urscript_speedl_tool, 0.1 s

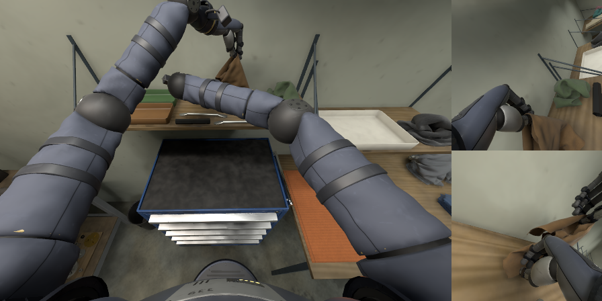R -38 337 570, 24 91 33, 53 -40 74, 3, tips 15 38 124, 21 56 125, 4 56 125, -13 57 122, -28 58 110. L 39 174 587, 28 92 27, -66 39 -65, 0, tips 14 -41 125, 22 -52 126, 4 -51 126, -13 -47 121, -28 -49 109. Base. Head 0 49. Camera 1646, 0 75 66, 100 0 0

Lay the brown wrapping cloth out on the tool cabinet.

speedl(in_tool([0.032, -0.011, 0.004, 0.00, 0.00, 0.00]), a=5) # right
rq_move(247) # right
set_thumb([0.000, 0.000, 0.000]) # right
set_index([0.000, 0.000, 0.000]) # right
set_middle([0.000, 0.000, 0.000]) # right
set_ring([0.000, 0.000, 0.000]) # right
set_little([0.000, 0.000, 0.000]) # right
speedl(in_tool([0.000, 0.000, 0.000, 0.00, 0.00, 0.00]), a=5) # left
rq_move(255) # left
set_thumb([0.000, 0.000, 0.000]) # left
set_index([0.000, 0.000, 0.000]) # left
set_middle([0.000, 0.000, 0.000]) # left
set_ring([0.000, 0.000, 0.000]) # left
set_little([0.000, 0.000, 0.000]) # left
set_base([0.000, 0.000, 0.00])
set_head([0.00, 0.00])
